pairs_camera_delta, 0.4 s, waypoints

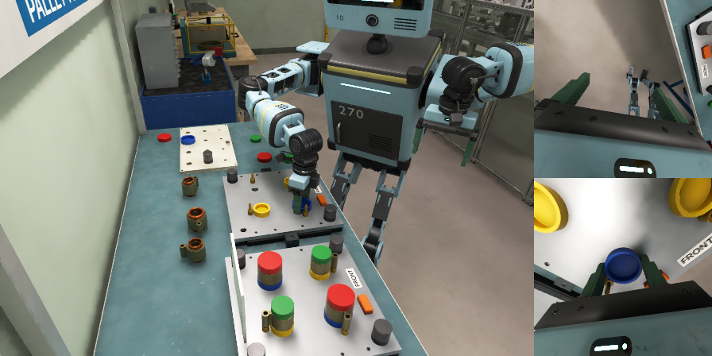R 105 79 1088, 0 83 55, 44 -50 75, 59. L 448 -61 931, 0 84 55, -83 -30 46, 110. Base. Camera 1589, 0 -84 -55

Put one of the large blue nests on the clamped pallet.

R: position x=+0 y=+1 z=+1 rotation rx=-0.1 ry=+0.0 rz=+0.0 grip=+17 | L: position x=+0 y=+0 z=+0 | base forward=+0 left=+0 turn_left=+0.0
